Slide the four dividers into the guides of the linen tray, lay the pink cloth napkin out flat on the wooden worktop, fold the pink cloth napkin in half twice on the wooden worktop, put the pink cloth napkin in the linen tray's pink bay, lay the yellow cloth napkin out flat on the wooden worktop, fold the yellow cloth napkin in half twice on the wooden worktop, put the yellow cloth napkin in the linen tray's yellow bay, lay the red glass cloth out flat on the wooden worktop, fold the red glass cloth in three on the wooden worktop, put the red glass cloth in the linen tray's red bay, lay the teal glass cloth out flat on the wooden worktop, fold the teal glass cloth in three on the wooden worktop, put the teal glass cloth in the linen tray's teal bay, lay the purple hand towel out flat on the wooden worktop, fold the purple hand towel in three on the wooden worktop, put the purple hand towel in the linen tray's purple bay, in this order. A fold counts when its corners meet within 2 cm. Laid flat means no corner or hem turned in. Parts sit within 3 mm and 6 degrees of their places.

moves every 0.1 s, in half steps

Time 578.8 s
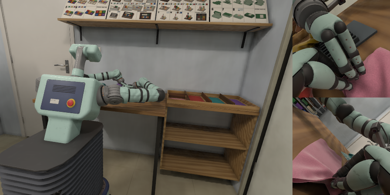C515 R451575559454589507412454513000t511532606i515541605m502540606e521555490 L453578567497597476401501514000t512468606i517456606m504457606e369545547

hold
hold
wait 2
Rt504519493i502490496m502494497
R500496498t503513496i502495498m502497498
R502492496502500498500t502501498i502508501m501506499e497512504
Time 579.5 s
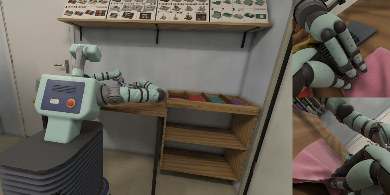C515 R451575559455589507412454513000t512531606i517541605m502541606e521555490 L453578567497597476401501514000t512467606i517455606m505458607e369545547

R503488494502500496500t501504499i500504501m501503499e497512504
R505484489499500492500t501499499i501511501m501507499e498506504
R508476487499500490500t501502499i501508500m501503499e500502502
R512472484499500490500t501496499i500510498m501507499e500500500
R514472482499500490500t500498500i500501499m500501500e500496498
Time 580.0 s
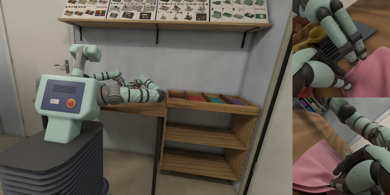C515 R454570556462592507409461513007t513531604i518552605m504550605e522556488 L453578567497597476401501514000t512467606i517456606m505458607e369545547

R517472476499500488500t500493500i500504500m500506500e503484492
R522472469496500486500i500502500m500503500
R526472465496500484500t500491500i500508500m500509500
R528472462498500484500t500497500i500502500m500502500
R528472462498500484500t500494500i500506500m500506500
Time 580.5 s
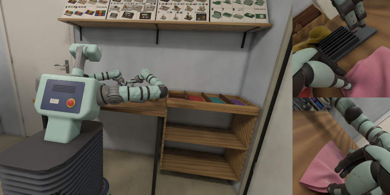C515 R461564549473596505405473514021t513523604i518557605m504557605e524547481 L453578567497597476401501514000t512467606i517456606m505458607e369545547

R528476464496498484500t500497500i500502500m500502500e504482481
R524478469496498486500t500493500i500506500m500507500e503506492
R519482476499500490500e502524500
R510488485e501524506
hold
